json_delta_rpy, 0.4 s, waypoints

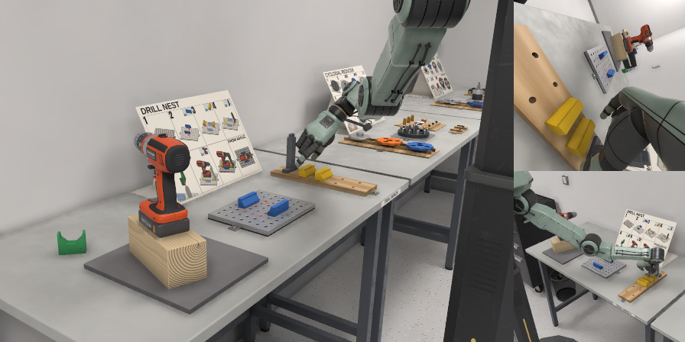R 593 -383 55, 50 5 -86, -9 100 0, 59, tips 19 3 149, 19 109 150, 8 53 89, -13 48 79. Base. Camera -328 995 527, 61 -74 -30, -77 -64 2

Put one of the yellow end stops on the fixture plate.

{"arm": {"position": {"x": -0.2, "y": -0.8, "z": -9.2}, "rotation": {"roll": -0.1, "pitch": 0.3, "yaw": -0.2}, "thumb": {"thumb_x": 0.0, "thumb_y": 0.3, "thumb_z": 0.0}, "index": {"index_x": 0.0, "index_y": 0.1, "index_z": 0.0}, "middle": {"middle_x": 0.0, "middle_y": -0.1, "middle_z": -0.5}, "ring": {"ring_x": 0.0, "ring_y": 0.0, "ring_z": 0.1}}}
